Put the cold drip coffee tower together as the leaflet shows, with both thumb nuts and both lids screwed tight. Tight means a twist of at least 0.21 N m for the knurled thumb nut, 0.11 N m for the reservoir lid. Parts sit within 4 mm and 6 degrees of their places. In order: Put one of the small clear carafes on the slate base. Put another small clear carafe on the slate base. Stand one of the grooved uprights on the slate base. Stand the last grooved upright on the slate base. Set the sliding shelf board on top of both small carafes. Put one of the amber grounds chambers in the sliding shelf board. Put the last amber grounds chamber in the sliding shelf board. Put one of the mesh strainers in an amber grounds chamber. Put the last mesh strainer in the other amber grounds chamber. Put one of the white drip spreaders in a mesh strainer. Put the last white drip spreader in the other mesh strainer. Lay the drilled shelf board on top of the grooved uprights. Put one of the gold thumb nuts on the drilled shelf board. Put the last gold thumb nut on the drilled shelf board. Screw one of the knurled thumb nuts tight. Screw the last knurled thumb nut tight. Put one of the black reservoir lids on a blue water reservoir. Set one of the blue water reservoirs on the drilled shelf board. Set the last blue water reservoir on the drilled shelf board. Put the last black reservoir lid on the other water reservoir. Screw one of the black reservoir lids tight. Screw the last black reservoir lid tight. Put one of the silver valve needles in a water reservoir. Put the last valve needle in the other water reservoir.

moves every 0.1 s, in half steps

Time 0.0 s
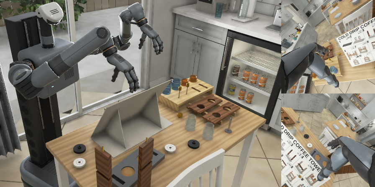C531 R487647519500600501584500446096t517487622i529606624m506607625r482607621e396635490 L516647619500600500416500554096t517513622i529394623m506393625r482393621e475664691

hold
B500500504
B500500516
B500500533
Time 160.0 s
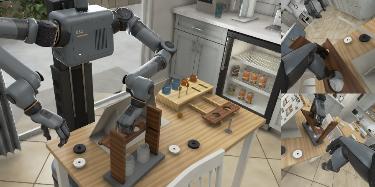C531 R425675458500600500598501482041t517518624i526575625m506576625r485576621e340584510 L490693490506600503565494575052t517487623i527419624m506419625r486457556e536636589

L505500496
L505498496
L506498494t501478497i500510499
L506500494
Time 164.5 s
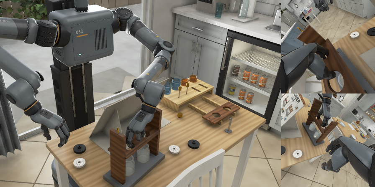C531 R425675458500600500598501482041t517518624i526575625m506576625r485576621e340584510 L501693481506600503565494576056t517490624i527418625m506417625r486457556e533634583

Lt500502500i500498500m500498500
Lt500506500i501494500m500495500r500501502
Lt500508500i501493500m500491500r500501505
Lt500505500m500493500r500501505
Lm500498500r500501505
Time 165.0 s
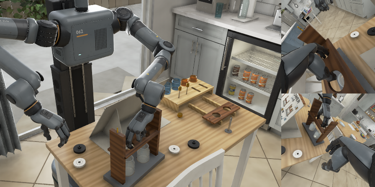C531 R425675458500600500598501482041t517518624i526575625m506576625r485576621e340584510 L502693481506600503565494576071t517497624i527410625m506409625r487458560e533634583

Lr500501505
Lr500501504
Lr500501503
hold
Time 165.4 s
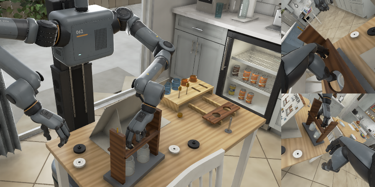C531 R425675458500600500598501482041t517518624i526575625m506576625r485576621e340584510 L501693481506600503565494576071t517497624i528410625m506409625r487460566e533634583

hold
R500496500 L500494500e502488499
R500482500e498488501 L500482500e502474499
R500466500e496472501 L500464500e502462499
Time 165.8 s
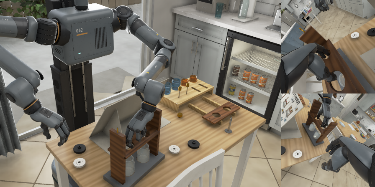C531 R425672458500600500598501482041t517518624i526575625m506576625r485576621e340583510 L501691481506600503565494576071t517497624i528410625m506409625r487460566e534632583

R500454500e499460503 L501454502e503458501
R499454503e499458503 L501452502e503458501
R501458502e498462501 L500460500e500462500
R500472500e503466497 L500472500e497468499
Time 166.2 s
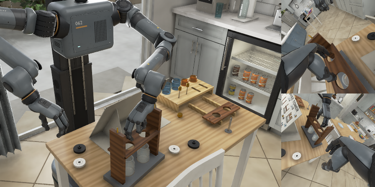C531 R425662458500600500598500482041t517518624i526575625m506576625r485576621e340574511 L501681481506600502565494576071t517497624i528410625m506409625r487460566e534623583

hold
R500500500
hold
hold
hold
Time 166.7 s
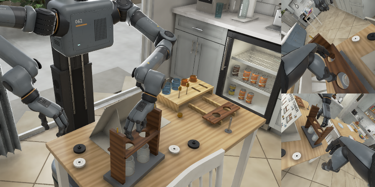C531 R425662458499600500598501482041t517518624i526575625m506576625r485576621e340572510 L501681481506600503565494576071t517497624i528410625m506409625r487460566e534621583

Le496508501
Le486530503
Le475548507
L500502500e468554505
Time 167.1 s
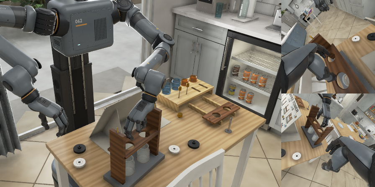C531 R425662458500600500598501482041t517518624i526575625m506576625r485576621e340572510 L501681481506600503565494576071t517497624i528410625m506409625r487460566e531627584

Le465552504
Le463548503
hold
hold
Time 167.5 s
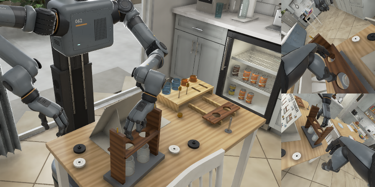C531 R425662458500600500598500482041t517518624i526575625m506576625r485576621e340572510 L501681481506600503565494576071t517497624i528410625m506409625r487460566e524635584

hold
L500498500t500499500i500501500
L500490500t500497500i500502500m500501499
L502480499t500493500i500504500m500503499r500500498
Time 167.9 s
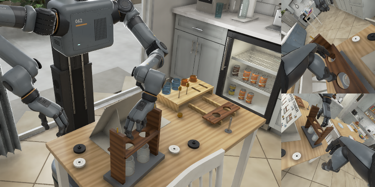C531 R425662458500600500598501482041t517518624i526575625m506576625r485576621e340572510 L501679481506600503565494576068t517495624i527411625m506410624r487460566e525635584

L509470495500496500500t500499500i500501500m500501500r500500501
L519462489499494503500t500502500i500499500r500500501
L535460479499488503500t500503500
L551460471499482503500
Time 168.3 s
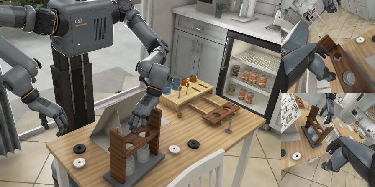C531 R425662458500600500598501482041t517518624i526575625m506576625r485576621e340572510 L507672477505600502560495580068t517495624i527411625m506411625r487460567e526632583

L568462470498478505500
L579466477496474506500
L580480510495474504500
L577494543495478504500
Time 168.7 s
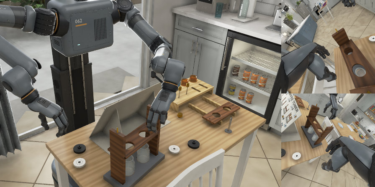C531 R425662458500600500598500482041t517518624i526575625m506576625r485576621e340572510 L523666476501600500544500590068t517495624i527411625m506411625r487460567e529629583

L568506567497480503500
L558512575496484501500
L551518578498486501500
L548520576498488501500
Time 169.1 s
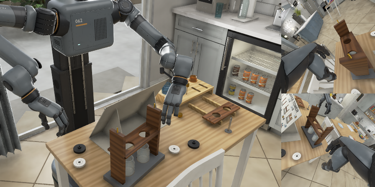C531 R425662458500600500598500482041t517518624i526575625m506576625r485576621e340572510 L535669492500600497533503594068t517495624i527411625m506411625r487460567e535635600

L547520579498488501500
L547520581498488501500
L546520583498488501500
L545520586498486501500
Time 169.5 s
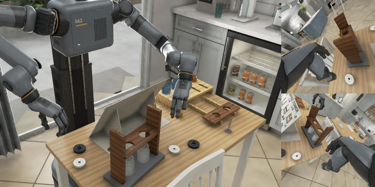C531 R425662458500600500598501482041t517518624i526575625m506576625r485576621e340572510 L546673510500600495524505597068t517495624i527411625m506411625r487460567e537638619

L544520584498486501500
R500500500 L546520583500488500500
L545520580501488502500
L543518580499488503500
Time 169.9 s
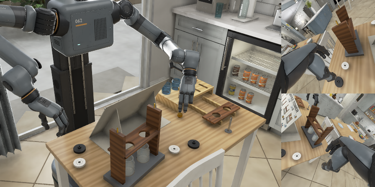C531 R425662458500600500598500482041t517518624i526575625m506576625r485576621e340572510 L555677527499600494514506599068t517495624i527411625m506411625r487460567e535639637

L541518581498488501500
L542516583500488500500
L538514584500490500500
L538514589500490500500e477486567
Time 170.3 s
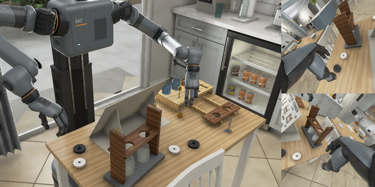C531 R425662458500600500598500482041t517518624i526575625m506576625r485576621e340572510 L564680546500600493506507600068t517495624i527411625m506411625r487460567e532636652

L536514589501492502500
L533512588503492501500
L531508589503492501500
L527506590503492501500
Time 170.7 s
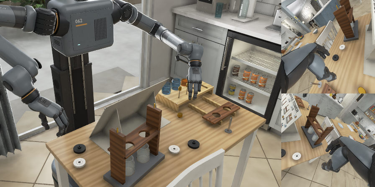C531 R425662458500600500598501482041t517518624i526575625m506576625r485576621e340572510 L571683565500600493500507600068t517495624i527411625m506411625r487460567e526632666

L526506593502492499500
L524506593504492499500
L522506594504494501500
L520506593504494501500
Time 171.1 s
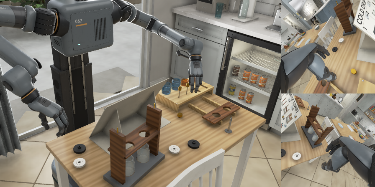C531 R425662458500600500598500482041t517518624i526575625m506576625r485576621e340572510 L576684585500600495495505600068t517495624i527411625m506411625r487460567e519627677

L522506594504492501500
L524504591504492501500
L522502594504494501500
L523502596504494501500
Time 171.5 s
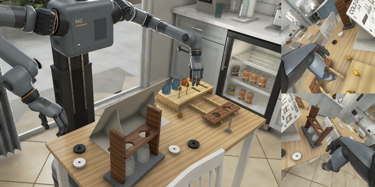C531 R425662458500600500598501482041t517518624i526575625m506576625r485576621e340572510 L580684606501600498489503599068t517495624i527411625m506411625r487460567e512624684

L522506594503494501500
L521510595503494501500
L518512593503494501500
L514516593504494501500
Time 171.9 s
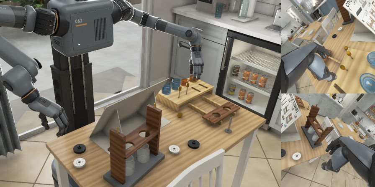C531 R425662458500600500598501482041t517518624i526575625m506576625r485576621e340572510 L585686626500600499485501599068t517495624i527411625m506411625r487460567e506623688

L505522592504494501500
L496528586503494501500
L487532579502494499500
L483532567500496500500
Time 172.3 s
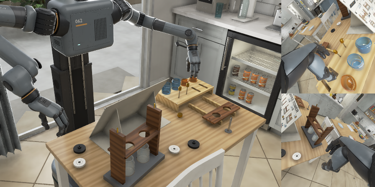C531 R425662458500600500598501482041t517518624i526575625m506576625r485576621e340572510 L583693644500600500480500598068t517495624i527411625m506411625r487460567e499624690

L483530555500496500500
L484528546
L486522539502498499500
L488518532
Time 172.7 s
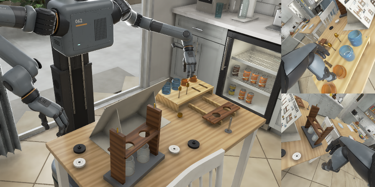C531 R425662458500600500598501482041t517518624i526575625m506576625r485576621e340572510 L580698654501600500479500598068t517495624i527411625m506411625r487460567e494626691

L492512524501498502500
L495508517
hold
hold
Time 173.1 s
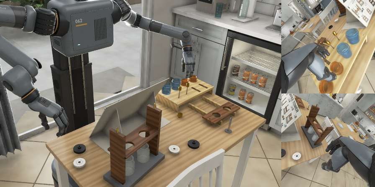C531 R425662458500600500598501482041t517518624i526575625m506576625r485576621e340572510 L579700657500600500478500598068t517495624i527411625m506411625r487460567e493626691

hold
L500506500
L499516503e502500499
L499528504
L502536506
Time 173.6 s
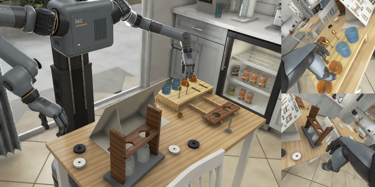C531 R425662458500600500598501482041t517518624i526575625m506576625r485576621e340572510 L579703657499600500478499598068t517495624i527411625m506411625r487460567e494627691

L501542504
L499542503
L498536501
L498528501501500497500
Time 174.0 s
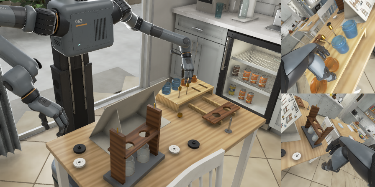C531 R425662458500600500598501482041t517518624i526575625m506576625r485576621e340572510 L579712658499600500478500598068t517495624i527411625m506411625r487460567e495631688

L498522501
L500514500
hold
hold
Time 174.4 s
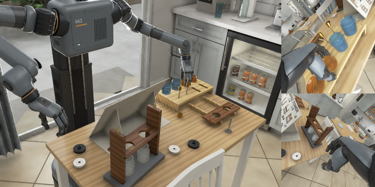C531 R425662458500600500598501482041t517518624i526575625m506576625r485576621e340572510 L579715658500600501478499598068t517495624i527411625m506411625r487460567e495632687

hold
Lt500495500i500505500m500505500
hold
Lt500495500i500505500m500505500
Lt500495500i500505500m500505500
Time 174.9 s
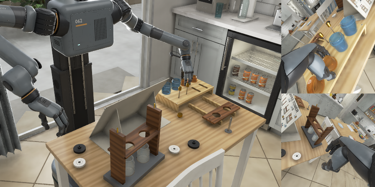C531 R425662458500600500598501482041t517518624i526575625m506576625r485576621e340572510 L579715658500600501478499598059t517491624i527416625m506415625r487460567e495632687

Lt500496500i500505500m500505500
Lt500496500i500505500m500505500
Lt500496500i500505500m500505500
Lt500496500i500501500m500501500
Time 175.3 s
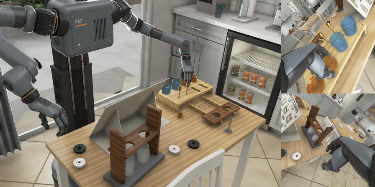C531 R425662458500600500598501482041t517518624i526575625m506576625r485576621e340572510 L579715658500600501478499598049t517486624i526421625m506421625r487460567e495632687

Lt500496500i500499500
Lt500496500m500499500
Lt500496500
Lt500496500
Lt500496500
